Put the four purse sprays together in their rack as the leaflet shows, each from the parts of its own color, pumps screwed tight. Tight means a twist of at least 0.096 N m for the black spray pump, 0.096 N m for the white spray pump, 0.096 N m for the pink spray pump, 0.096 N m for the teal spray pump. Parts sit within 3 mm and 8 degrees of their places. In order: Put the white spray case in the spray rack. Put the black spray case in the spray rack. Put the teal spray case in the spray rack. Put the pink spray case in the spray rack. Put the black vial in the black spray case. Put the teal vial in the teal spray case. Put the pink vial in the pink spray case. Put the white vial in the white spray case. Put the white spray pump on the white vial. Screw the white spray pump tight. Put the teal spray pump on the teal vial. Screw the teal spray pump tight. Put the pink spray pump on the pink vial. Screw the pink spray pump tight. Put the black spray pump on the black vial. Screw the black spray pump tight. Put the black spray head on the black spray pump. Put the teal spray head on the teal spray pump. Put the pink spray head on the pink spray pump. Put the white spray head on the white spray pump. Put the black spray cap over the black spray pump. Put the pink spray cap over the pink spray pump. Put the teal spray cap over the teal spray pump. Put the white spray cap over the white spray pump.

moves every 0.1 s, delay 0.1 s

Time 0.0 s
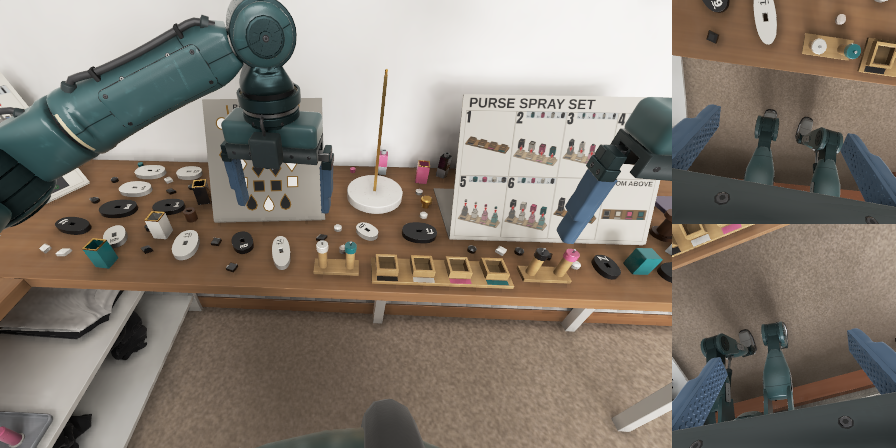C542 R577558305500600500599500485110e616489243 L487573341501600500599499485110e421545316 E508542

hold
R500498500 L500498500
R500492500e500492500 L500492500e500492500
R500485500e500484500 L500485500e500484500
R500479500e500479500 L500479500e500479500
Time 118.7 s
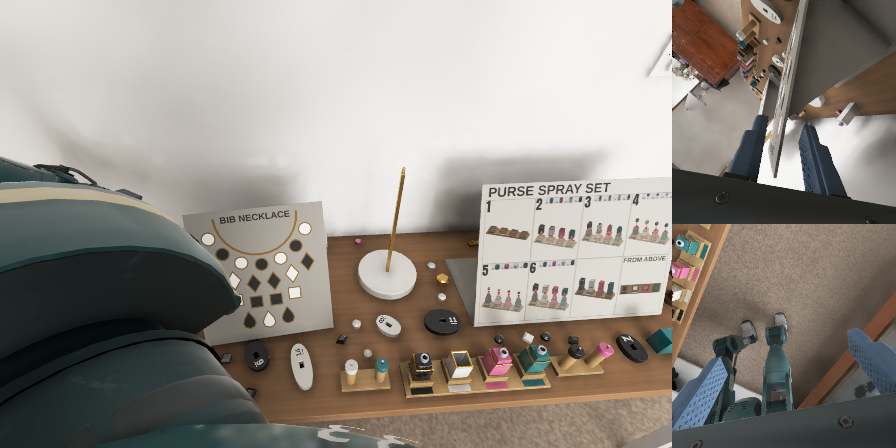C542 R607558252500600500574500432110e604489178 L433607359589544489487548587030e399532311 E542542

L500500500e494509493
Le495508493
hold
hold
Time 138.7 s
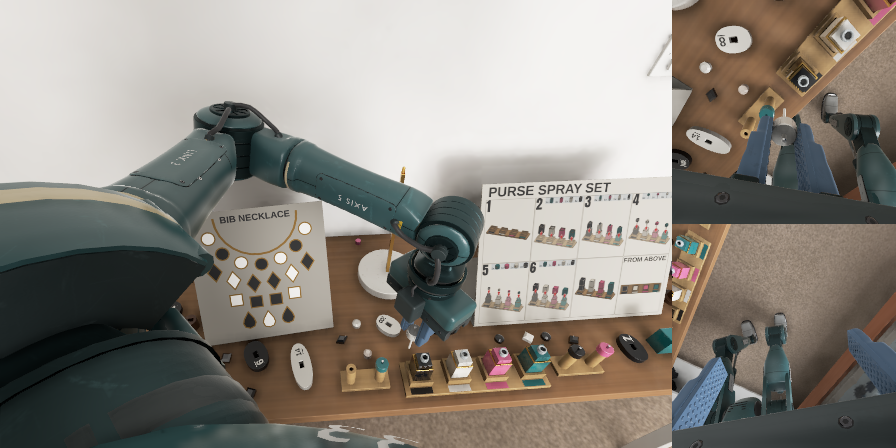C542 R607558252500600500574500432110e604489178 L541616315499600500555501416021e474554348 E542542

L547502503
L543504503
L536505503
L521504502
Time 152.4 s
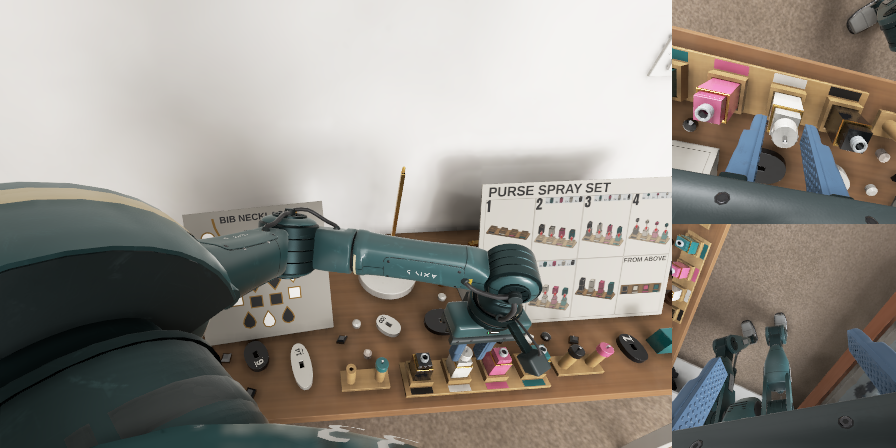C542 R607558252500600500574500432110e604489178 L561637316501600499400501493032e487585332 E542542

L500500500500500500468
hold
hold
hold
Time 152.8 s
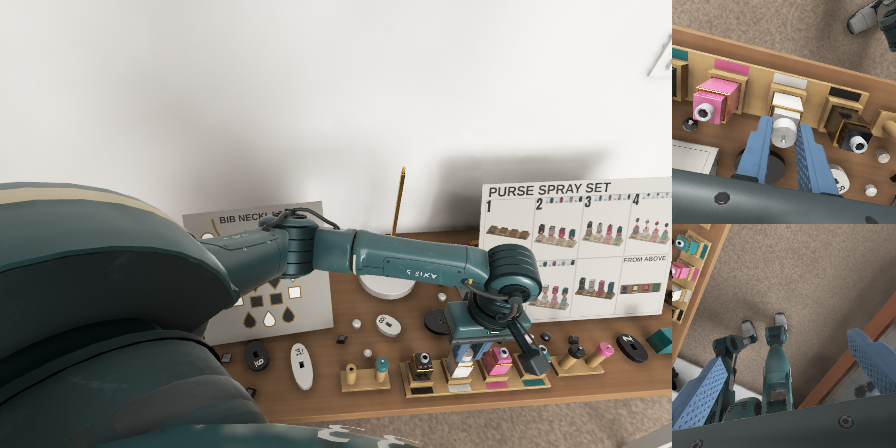C542 R607558252500600500574500432110e604489178 L561637316501600499400501493022e487585332 E542542

L500500500500504500500
L500501500500521500500
L500501500500540500500
L500501500500549500500
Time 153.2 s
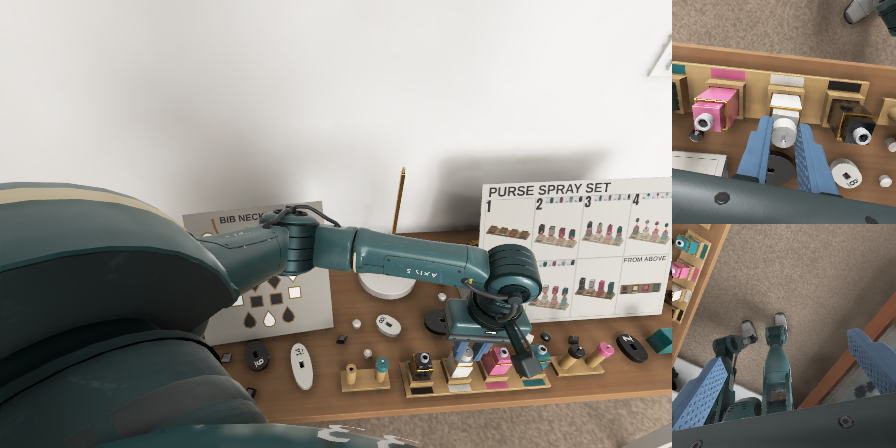C542 R607558252500600500574500432110e604489178 L561637316501600499401501515021e488584333 E542542

L500501500500551500500
L500501500500551500500
L500501500500550500500
L500501500500550500500
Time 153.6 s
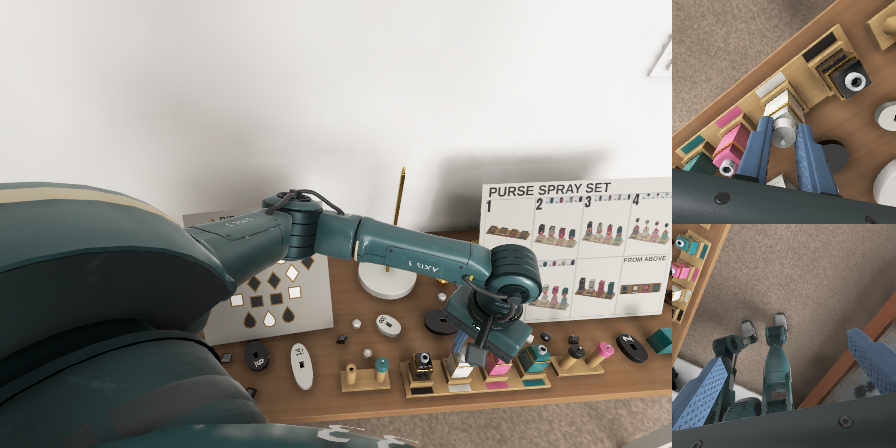C542 R607558252500600500574500432110e604489178 L561637316500600500439500579021e489579336 E542542

L500501500500551500500
L500501500500551500500
L500501500500551500500
L501501500499551500500
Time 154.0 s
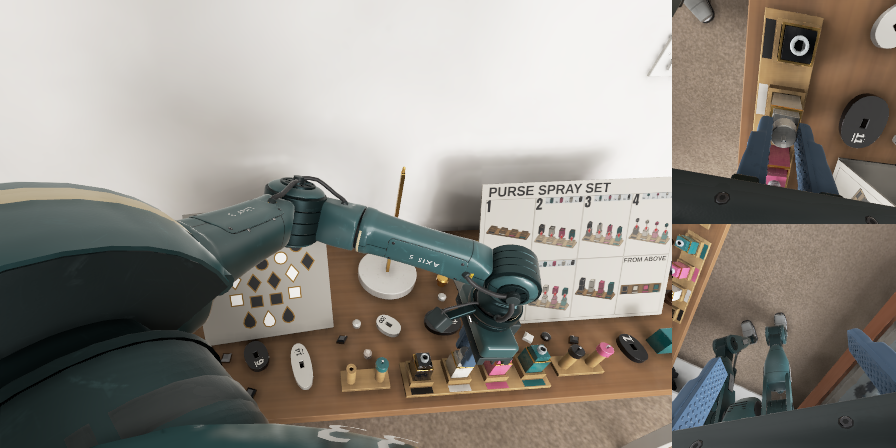C542 R607558252500600500574500432110e604489178 L561637316500600500520500598021e490574338 E542542

L501501500499551500500
L500501500500550500500
L500501500500550500500
L500501500499550500500
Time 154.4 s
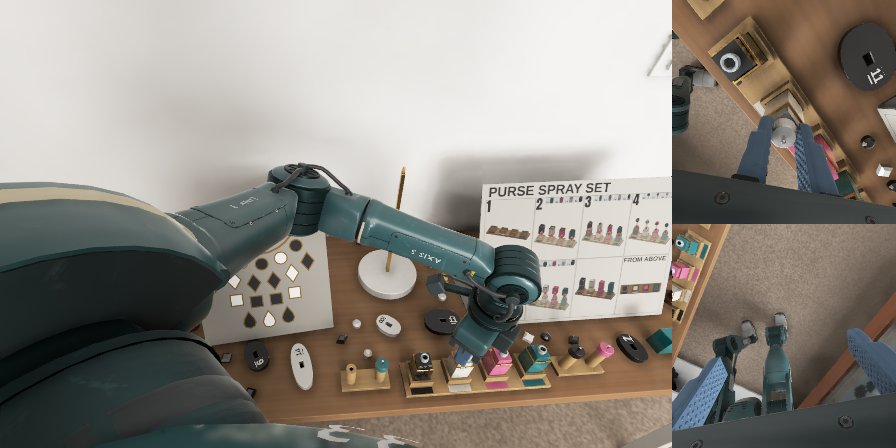C542 R607558252500600500574500432110e604489178 L561637316500600500577500564021e491570339 E542542

L500501500499551500500
L500501500500551500500
L500501499500551500500
L500501499499551501500
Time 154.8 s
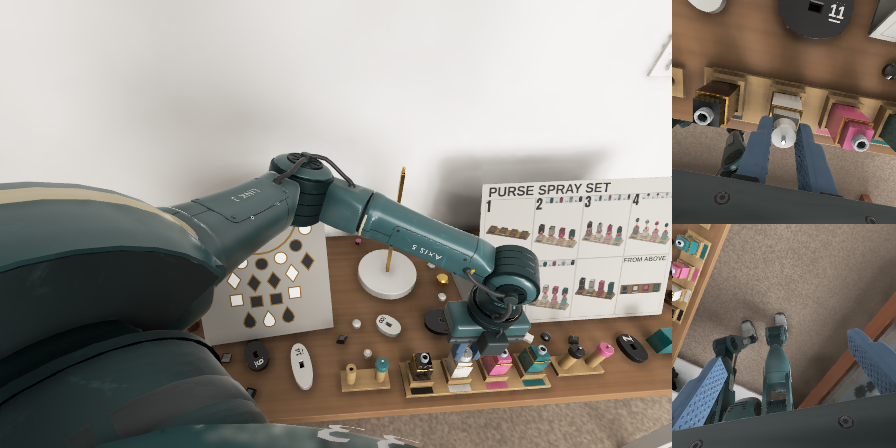C542 R607558252500600500574500432110e604489178 L561637317500600501600500493021e492567341 E542542

L500501499499551501500
L500501500499550500500
L500501500499551500500
L500501499500551500500
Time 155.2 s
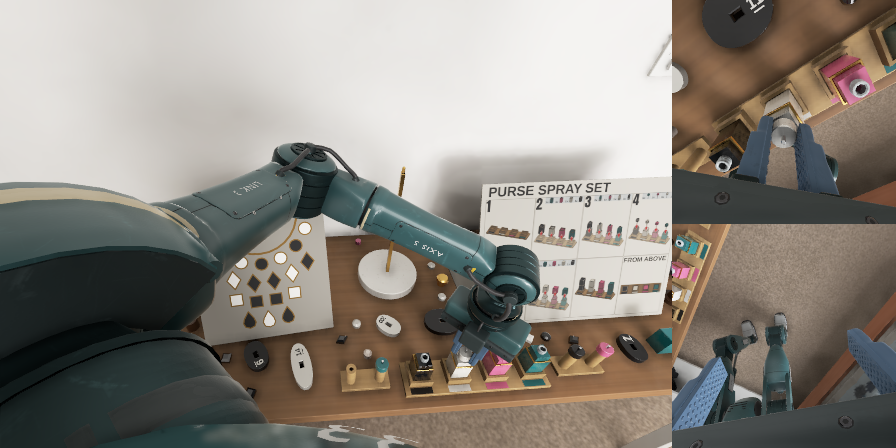C542 R607558252500600500574500432110e604489178 L561637317500600500567500426021e493564341 E542542

L500501499500550500500
L500501500499551501500
L500501500499547501500
L499501500500529500500
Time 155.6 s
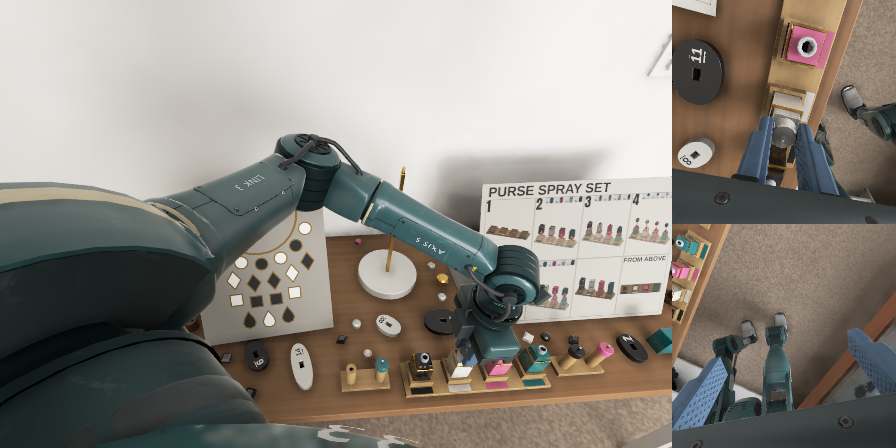C542 R607558252500600500574500432110e604489178 L561637316500600500498500400021e494561342 E542542

L499501500500511500500
hold
hold
L500501500500499500514
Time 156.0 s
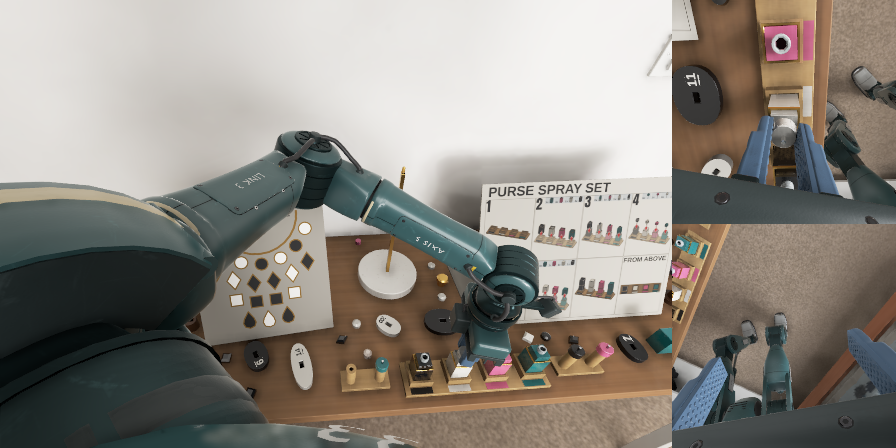C542 R607558252500600500574500432110e604489178 L561637316501600500480501402021e494560342 E542542

L499501500500499500511
L500500500
hold
L501500500500496500500
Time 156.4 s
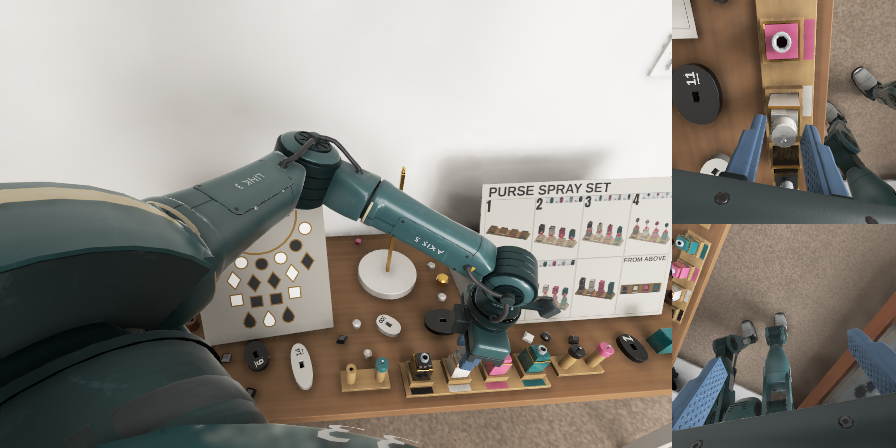C542 R607558252500600500574500432110e604489178 L561637316501600500480501402032e494560342 E542542

L500500500500478500500
L500500500500457500500
L500499500500448500500
L500499500500446500500
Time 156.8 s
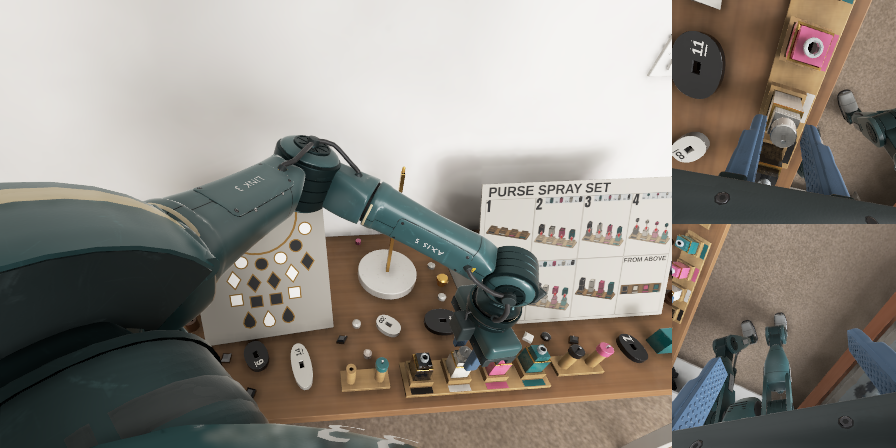C542 R607558252500600500574500432110e604489178 L561637316500600500533500406032e494562341 E542542

L500500500500446500500
L500501500501446500500
L500500500501446500500
L500500500500446500500
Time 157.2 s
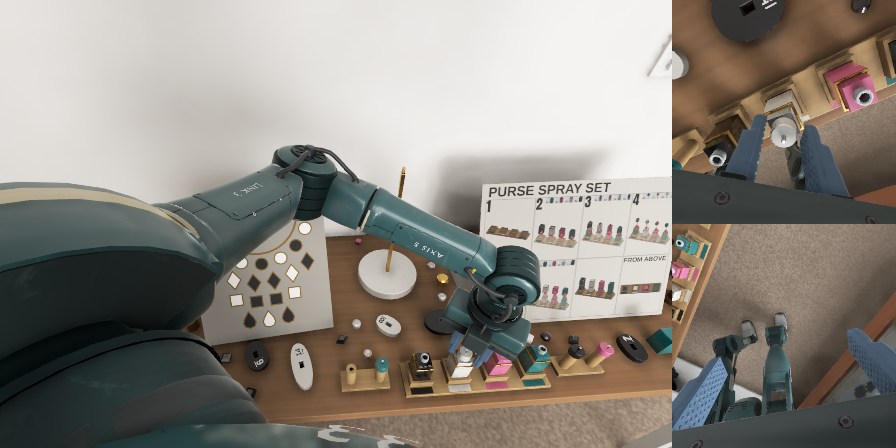C542 R607558252500600500574500432110e604489178 L561637316499600501592501460032e493565341 E542542

L500500500500446499500
L500500500501446500500
L500500500501445500500
L500500499500446499500
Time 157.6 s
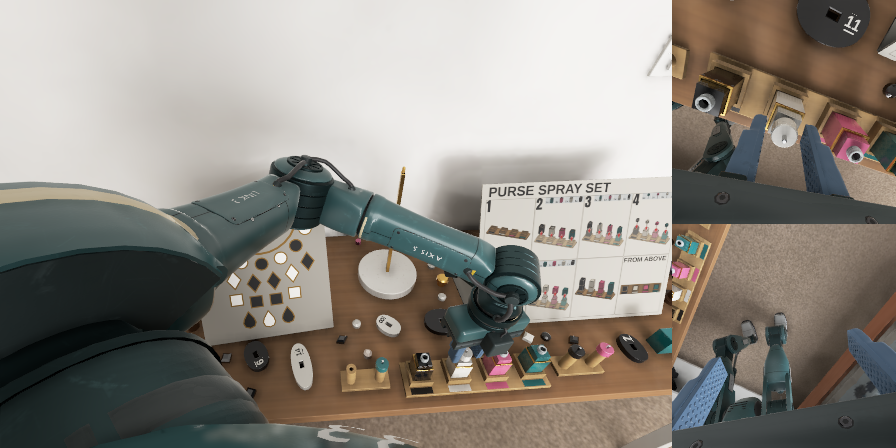C542 R607558252500600500574500432110e604489178 L561637316499600500595501530032e492568340 E542542

L500500500500446499500
L500500500500446500500
L500500500500446500500
L501500500501447500500
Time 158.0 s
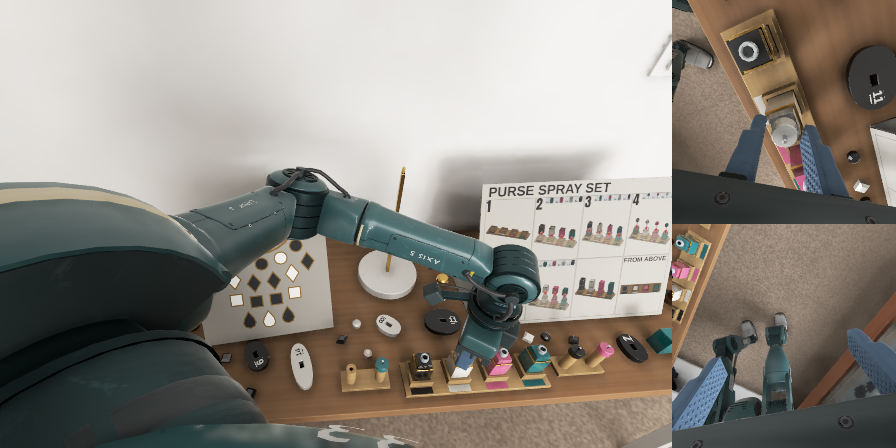C542 R607558252500600500574500432110e604489178 L561637316500600499535501594032e490573339 E542542

L500500500501445500500
L500500499500446500500
L500500500500446500500
L500501500501446500500
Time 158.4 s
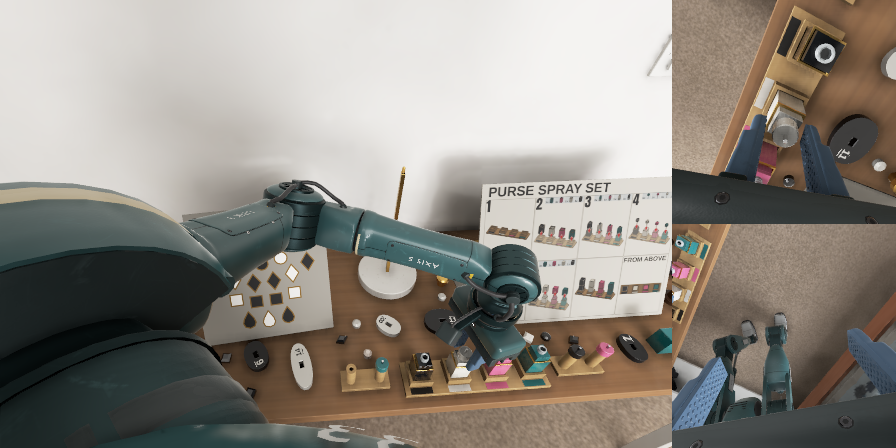C542 R607558252500600500574500432110e604489178 L561637316500600499455501589032e489577337 E542542

L500500500501446500500
L500500499500446500500
L501500500500446500500
L501500500501449500500
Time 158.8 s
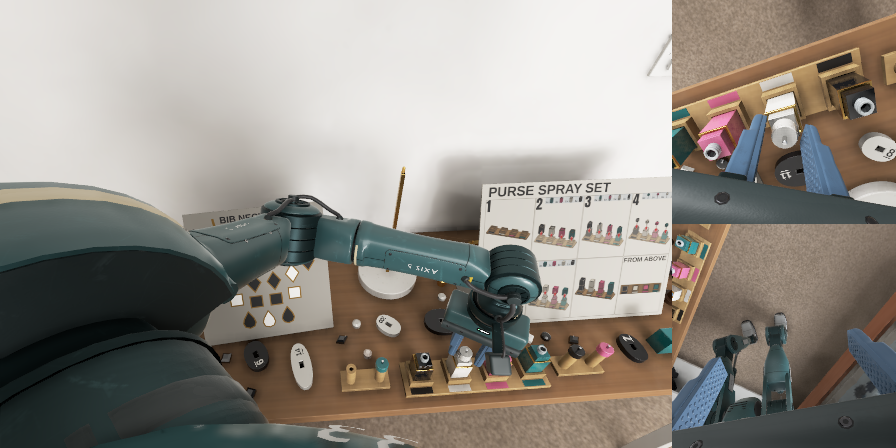C542 R607558252500600500574500432110e604489178 L561637316500600499407500537032e488581335 E542542

L500500500501465500500
L500500499500482500500
L500500500
L500500500500499500500
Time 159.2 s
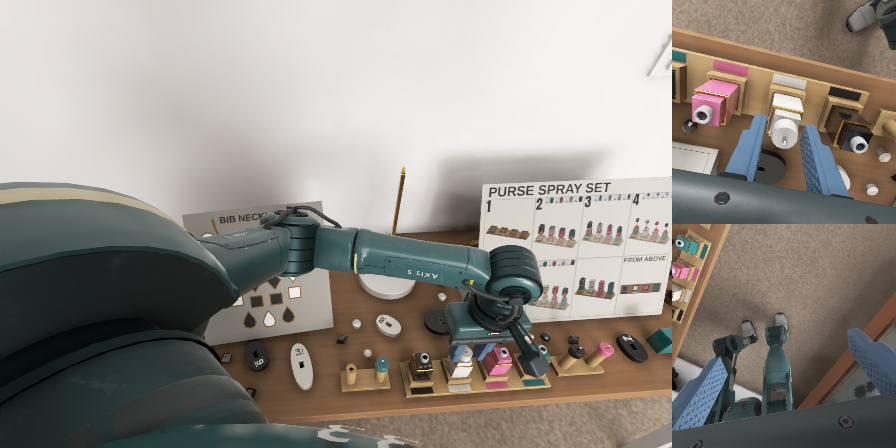C542 R607558252500600500574500432110e604489178 L561637316500600500400500493032e488585333 E542542

hold
L500500500500500500468
hold
hold
hold
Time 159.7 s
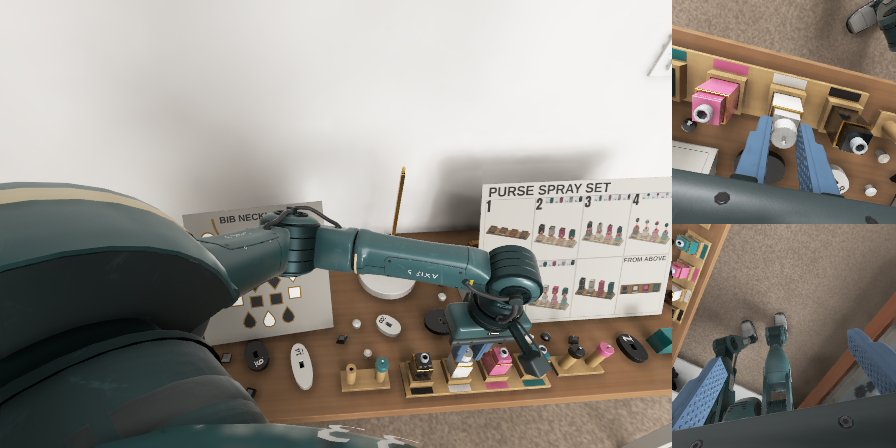C542 R607558252500600500574500432110e604489178 L561637316500600500400500493022e488585333 E542542

hold
hold
L500500500500512500500
L500501500500532500500
L500501500500546500500
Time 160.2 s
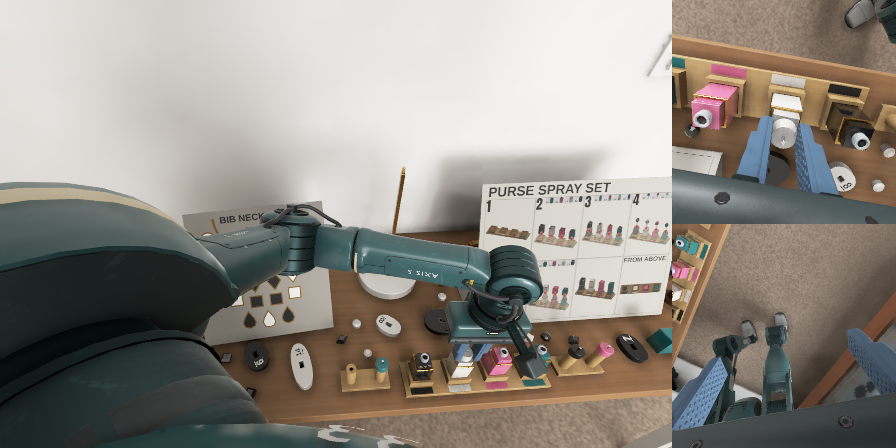C542 R607558252500600500574500432110e604489178 L561637316500600500400500507021e488584333 E542542

L500501500499550500500
L500501500499550500500
L500501500500550500500
L500501500500550500500
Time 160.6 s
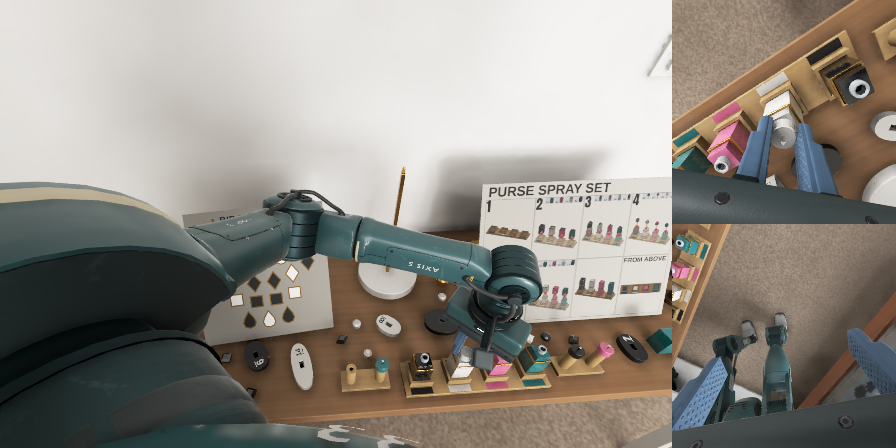C542 R607558252500600500574500432110e604489178 L561637316500600500432500573021e489579336 E542542

L500501500499551500500
L500501500499551500500
L500501500499551500500
L501501500499551500500
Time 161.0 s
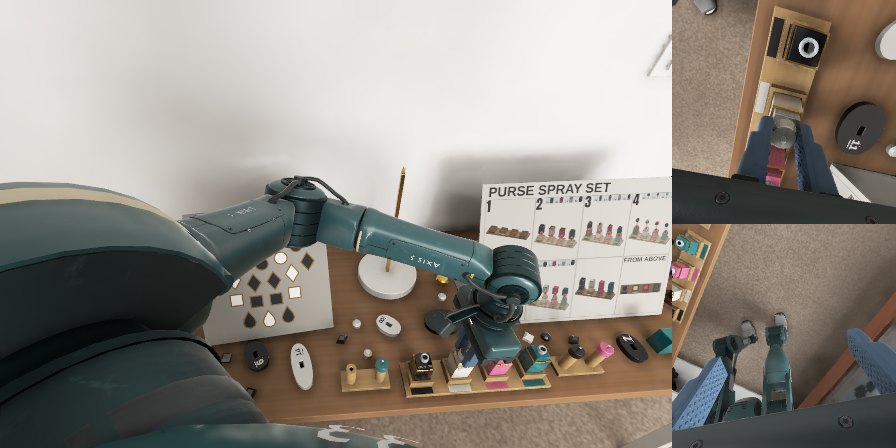C542 R607558252500600500574500432110e604489178 L561637316499600500511500599021e490574338 E542542

L501501500499551500500
L500501500500551500500
L500501499500551499500
L500501499499550500500
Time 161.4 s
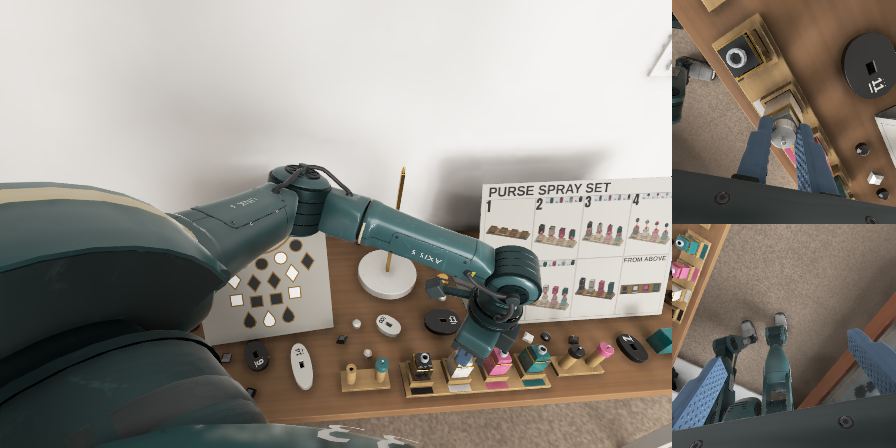C542 R607558252500600500574500432110e604489178 L561637317500600501577500564021e491570340 E542542

L500501500499550500500
L500501499499551500500
L500501499499550500500
L500501499500551501500
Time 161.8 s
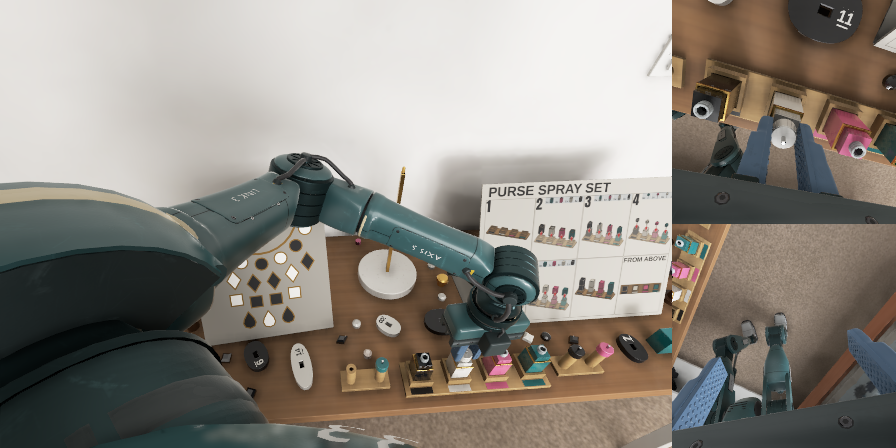C542 R607558252500600500574500432110e604489178 L561637317500600500600500493021e492566341 E542542

L500501499500551501500
L500501500499551501500
L500501500499550501500
L500501500499550500500
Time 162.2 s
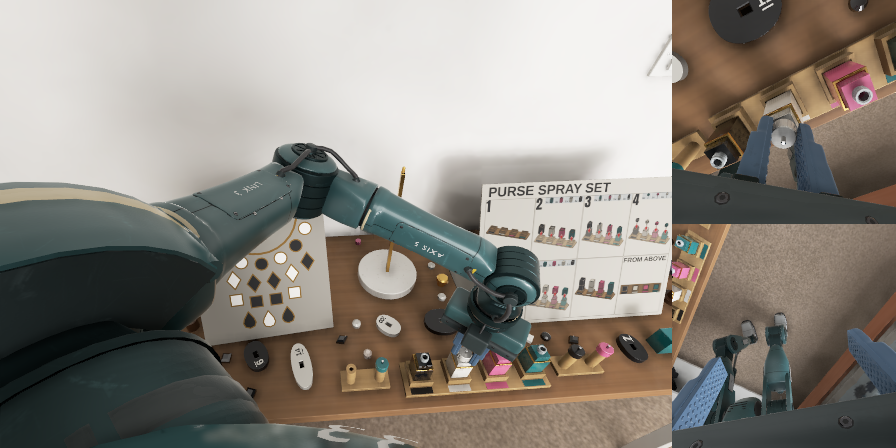C542 R607558252500600500574500432110e604489178 L561637316500600501567501426021e493563341 E542542

L499501500499551500500
L499501500500551500500
L499501500500550501500
L500501500500539501500
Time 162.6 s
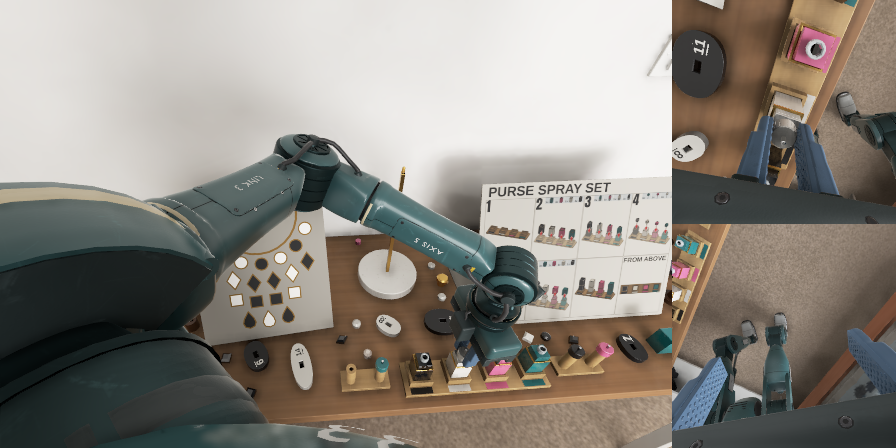C542 R607558252500600500574500432110e604489178 L561637316501600500506500400021e494561342 E542542

L500501500500519500500
hold
hold
L499501500500499501515
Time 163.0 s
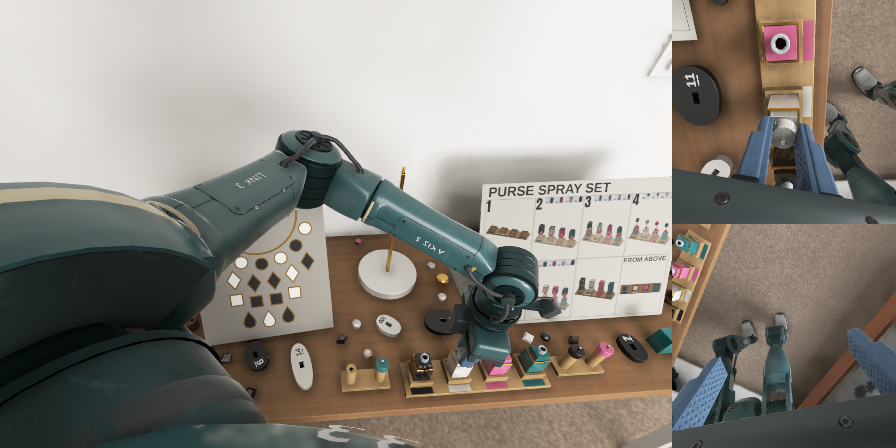C542 R607558252500600500574500432110e604489178 L561637316501600501480501402021e494560342 E542542

L499501500500499501511
hold
hold
L501499500500496499500
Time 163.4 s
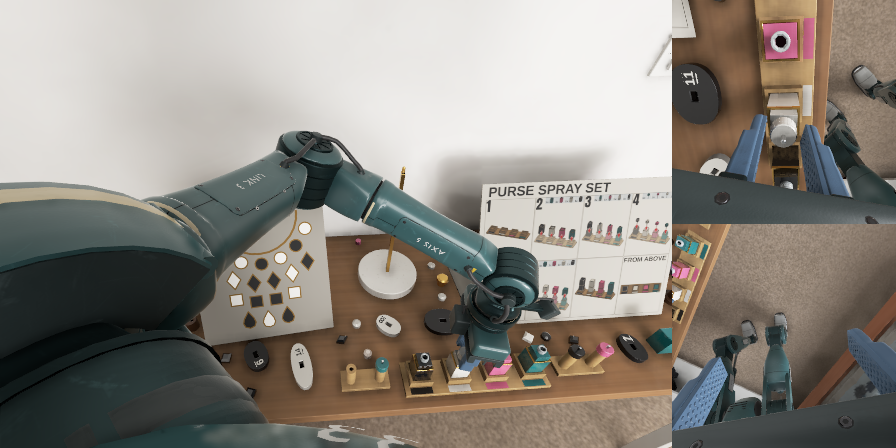C542 R607558252500600500574500432110e604489178 L561638316500600501480500402032e495560342 E542542

L501499500500477499500
L500500500500457500500
L500500500500448500500
L500500501500447500500
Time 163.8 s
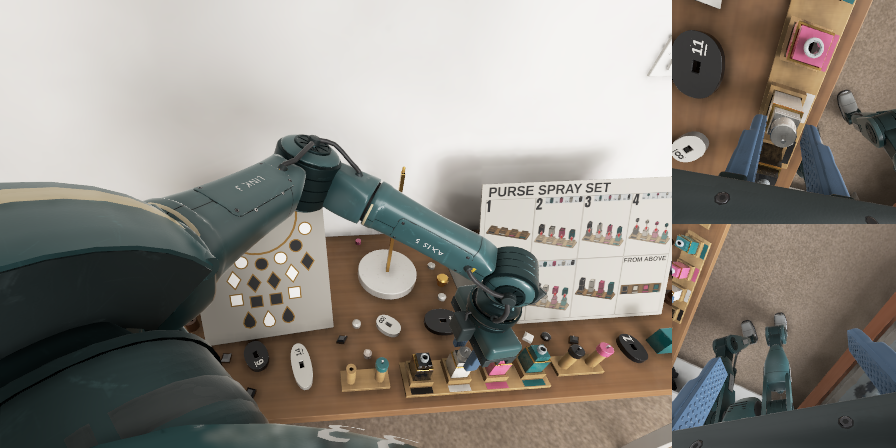C542 R607558252500600500574500432110e604489178 L561638316500600500524500403032e494561342 E542542

L500500501500446500500
L500500500501445500500
L500500500501445500500
L500500499500446499500
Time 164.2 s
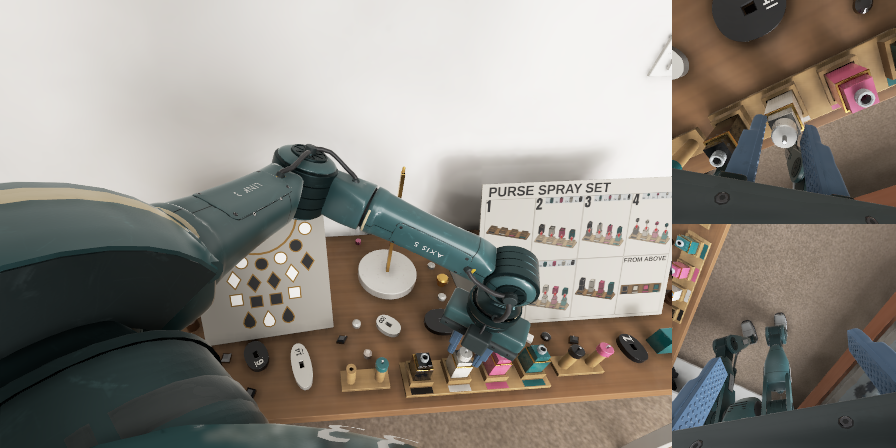C542 R607558252500600500574500432110e604489178 L561638316500600501587501451032e493564341 E542542

L500501500500446500500
L500500500500446500500
L500500499501447500500
L500500500501446500500
